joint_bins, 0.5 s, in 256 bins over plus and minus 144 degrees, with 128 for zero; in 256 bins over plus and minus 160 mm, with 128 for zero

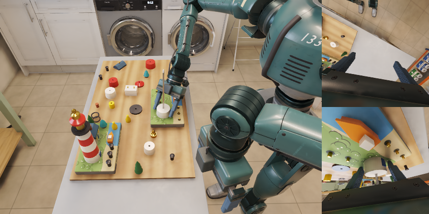R joints 65 67 -106 121 31 -30 42, 406 -197 908, 47 40 -79, -65 76 0, 68. L joints 124 53 -118 111 -71 84 -128, 420 240 1149, 0 0 -100, 0 100 0, 110. Torso joints 504. Base. Camera 582 421 1595, -18 -67 -72, -96 27 -1

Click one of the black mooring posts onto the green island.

133 138 128 133 136 127 123 158 128 128 128 128 128 128 128 255 128 128 128 128
